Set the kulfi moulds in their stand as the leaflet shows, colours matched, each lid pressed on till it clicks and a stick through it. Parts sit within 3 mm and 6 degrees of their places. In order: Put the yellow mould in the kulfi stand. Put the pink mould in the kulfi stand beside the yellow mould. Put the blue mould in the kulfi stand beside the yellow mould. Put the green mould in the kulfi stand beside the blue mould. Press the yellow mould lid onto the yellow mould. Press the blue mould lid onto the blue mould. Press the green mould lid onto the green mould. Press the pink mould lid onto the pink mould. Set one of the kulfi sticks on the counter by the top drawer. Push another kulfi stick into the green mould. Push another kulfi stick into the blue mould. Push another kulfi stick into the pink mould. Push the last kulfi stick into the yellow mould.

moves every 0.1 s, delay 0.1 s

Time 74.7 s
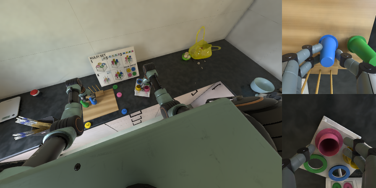C561 R515679365497600500409498459053t500464646i512535647m488535647e543623291 L394686340503600500406502466020t500518645i512480647m488482646e422611267 E480561

R500481498498500504500 L504481499502500496500i500508498
R499481498497500506500 L506480499502500494500
R497479498496500509500 L510479498503500490500
R495478496495500512500 L514477498504500488500
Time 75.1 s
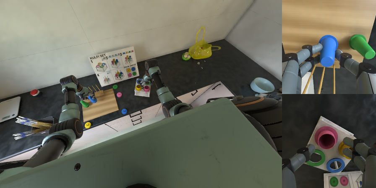C561 R514672365490599498409490460053t500464646i512535647m488535647e545622292 L396679340510599502406510466020t500518645i512480647m488482646e421612265 E480561

R494478496495501514500 L517477498505500486500
R494479495494501514500 L518479498505500485500t500491497i500509497m500505498
R494481494494500514500 L518480498505500485500
R492483494494500515500 L519482498506500485500
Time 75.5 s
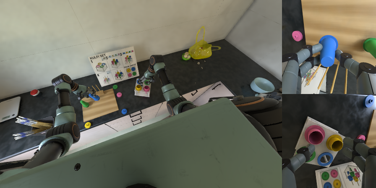C561 R511663363470595490413469462054t500464646i512535647m488535647e552622295 L404670340531595509411532468020t500518645i512480647m488482646e418614261 E480561

R491487493494501515500 L520484498506500485500
R489489493494501515500 L522485498505500484500
R488490492494500515500 L521487498505500485500
R489490492494500515500 L521487499505500485500
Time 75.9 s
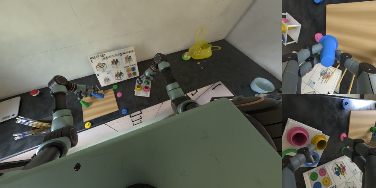C561 R505657360448583481424444467054t500464646i512535647m488535647e559621297 L414662340553583518422556472020t500518646i512480647m488482646e416616255 E480561

R489491492494501515500 L522487499505500485500
R489491492494501515500 L523487498506500485500
R488491492494501515500 L523487497506500484500
R487491492494500515500 L522488498506500484500
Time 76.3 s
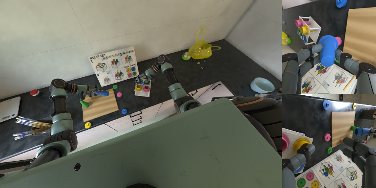C561 R500653357432569476436428473054t500464646i512535647m488535647e562621296 L424657340569569523435573476020t500518646i512480647m488482646e416618252 E480561

R488493492494500515500 L521491498505500485500
R487494492494501515500 L522492498505500485500
R487496491494501515500 L522494499506500485500
R487497491494500515500 L522494499506500485500
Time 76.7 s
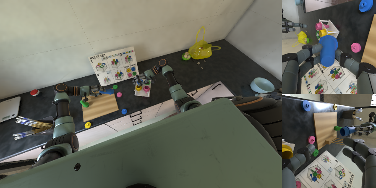C561 R494649353417547470456412482054t500464646i512535647m488535647e562622295 L435652339584547528456588484020t500518645i512480647m488482646e418620249 E480561

R486497491495500515500 L523495498506500485500
R486497492495501515500 L522495498505500485500
R486497491494501514500 L521495498505500485500
R487497492494501513500 L520495498505500486500
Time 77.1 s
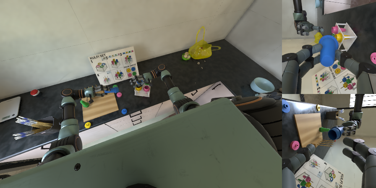C561 R488648350409527468475404489054t500464646i512535647m488535647e560622294 L443650339591527531475596490020t500518645i512480647m488482646e421622248 E480561

R488498492495500512500 L518496498505500488500
R489498493496500511500 L517496499504500489500
R491498494497500510500 L514497499503500490500
R493498494497501508500 L511498499503500492500
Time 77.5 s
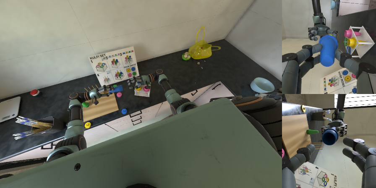C561 R482647348406507467494400497054t500464646i512535647m488535647e556622294 L452648339594506532495600497020t500518645i512480647m488482646e426623248 E480561

R495498495498501505500 L509498499503500494500
R496499496499500504500 L507497499502500496500
hold
hold
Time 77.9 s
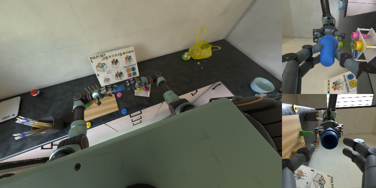C561 R480647346405500467501400499054t500464646i512535647m488535647e554623294 L454647339595499532501600500020t500518645i512480647m488482646e427623249 E480561

hold
R500499499
R498498498500499500500
R496498497
R495498497499498500500
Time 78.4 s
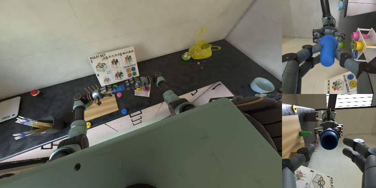C561 R480646346406500467501400499054t500464646i512535647m488535647e554622294 L454647339595499532501600499020t500518645i512480647m488482646e427623249 E480561

R495499498
R494499498500499500500
R494498497500499500500
R495498497500498500500
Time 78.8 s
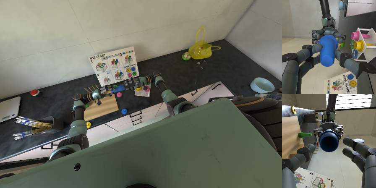C561 R477646346406499465501400500054t500464646i512535647m488535647e552622295 L454647339595499532501600499020t500518645i512480647m488482646e427623249 E480561

R495499497 L501499498
R495499497
R495499497
R495499497
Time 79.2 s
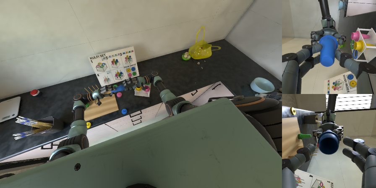C561 R474646345407499463501400500054t500464646i512535647m488535647e549621295 L454647339595499532501600499020t500518645i512480647m488482646e427623249 E480561

R495499497
R495499497
R495499497
R496498497
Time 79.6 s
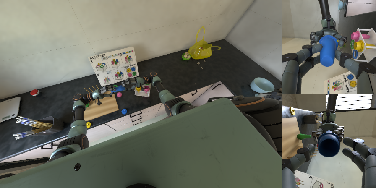C561 R472646344407499463501400500054t500464646i512535647m488535647e548621295 L454647339595499532501600499020t500518645i512480647m488482646e427623249 E480561

hold
R500499498
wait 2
Rt500504500i500496500m500496500
Rt500505500i500495500m500495500
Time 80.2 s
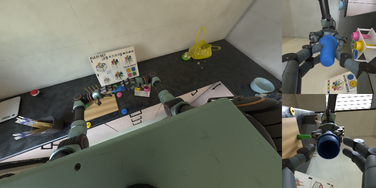C561 R471646344407499463501400500053t500464646i512535647m488535647e548622294 L454647339595499532501600499020t500518645i512480647m488482646e427623249 E480561

Rt500506500i500494500m500494500
Rt500506500i500494500m500494500
Rt500506500i500494500m500494500
Rt500506500i500494500m500494500
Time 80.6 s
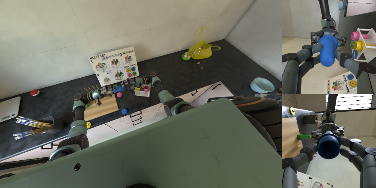C561 R471646344407499463501400500040t500471646i512528647m488528647e548622294 L454647339595499532501600499020t500518646i512480647m488482646e427623249 E480561

R500499499t500500499i500494500m500494500
Rt500503499i500498499m500498499
Rt500508497i500496498m500496498
Rt500513497i500494498m500494498
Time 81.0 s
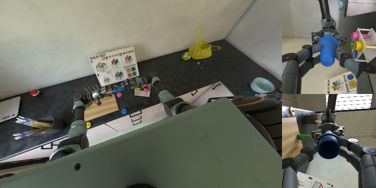C561 R471646344407499463501400500036t500471646i512524647m488524647e548622294 L454647339595499532501600499019t500518646i512480647m488482646e427623249 E480561

Rt500514497i500492498m500492498
Rt500513497i500491498 Li500509497m500504500
Rm500491498
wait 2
Lt500495498i500505498m500502499
Lt500499500i500501500m500501500
Lt500501500i500499500m500499500
Lt500503500i500497500m500497500
Lt500504500i500496500m500496500
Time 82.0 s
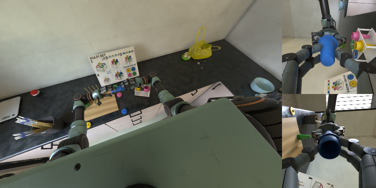C561 R471646344407499463501400500034t500474646i512525647m488524647e548622294 L454647339595499532501600499022t500519646i512479647m488482646e427623249 E480561

Lt500508500i500493500m500492500
Lt500508500m500492500
Li500497500
hold
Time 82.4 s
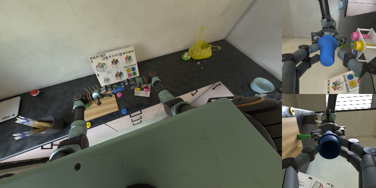C561 R471646344407499463501400500034t500474646i512525647m488525647e548622294 L454647339595499532501600499036t500527646i512473647m488475646e427623249 E480561

Lm500499500
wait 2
R504499500 L496499498
R509499502500500499500 L492499496500500501500
R513499504501500498500 L488499495499500502500
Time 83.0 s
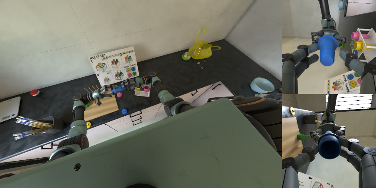C561 R472646344407499463501400500034t500474646i512525647m488525647e548622294 L454647339595499532501600499040t500529646i512472647m488472646e427623249 E480561

R514498505502500497500 L485499494499500503500
R515499509502500495500 L481499494498500505500
R515499513503500493500 L477500494497500508500
R513498516505499489500 L473501496496500512500
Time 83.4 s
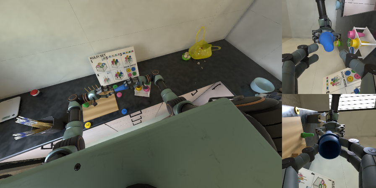C561 R478647348407506463494400498034t500474646i512525647m488525647e552621297 L446648337594506532494600497040t500529646i512472647m488472646e421622246 E480561

R512498518506499486500 L470501497495500514500
R512498520507500485500 L468501497495500515500
R512498520507500485500 L467501497495500516500
R512499519506500485500 L469501498495501516500
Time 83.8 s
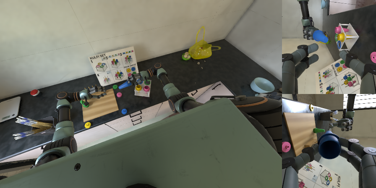C561 R483647355410526464476403490034t500474646i512525647m488525647e554618301 L434649336591526531476597491040t500529646i512472647m488472646e415620246 E480561

R512499520507500485500 L469501498494501516500
R512499520507499485500 L468502498494500516500
R511500519507499485500 L469502498495500516500
R510500518507500484500 L469502498495500516500
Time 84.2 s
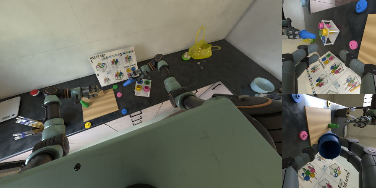C561 R489648366420551468453414479034t500474646i512525647m488525647e553612309 L418651335581552527451585482040t500529646i512472647m488472646e407615248 E480561

R508500515507500484500 L470502497494500516500
R508500513507500485500 L472503497494500516500
R508502512506500485500 L475504498495500516500
R508502513506500485500 L478506498495500516500
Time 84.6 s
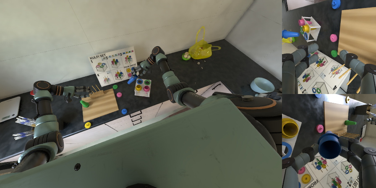C561 R493649373435572474434430471034t500474646i512525647m488525647e550609313 L404654335566572522432569476040t500529646i512472647m488472646e404612251 E480561

R507502512507499485500 L480508498494500515500
R507501512507499485500 L480508499494500515500
R507501512507500485500 L479508499495500516500
R507502512507500485500 L479508498495500516500
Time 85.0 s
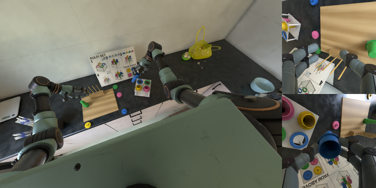C561 R496651378451585480422447465034t500474646i512525647m488525647e546607315 L395658334550585516420552471040t500529646i512472647m488472646e404611254 E480561

R507503512507500484500 L479508498495500517500
R506505509507500485500 L481508498495500516500
R504506506507499485500 L482509498494500516500
R502507503506499486500 L484511498495500515500
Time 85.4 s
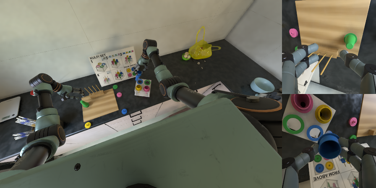C561 R499653384472595489413470461034t500474646i512525647m488525647e540604316 L385662334528596509410529468040t500529646i512472647m488472646e406610257 E480561

R501508501505500488500 L488513498496500513500
R501508499505500490500 L491514498496500511500
R501506499504500492500 L494513499497500509500
R501504499503500494500 L496510499498500507500
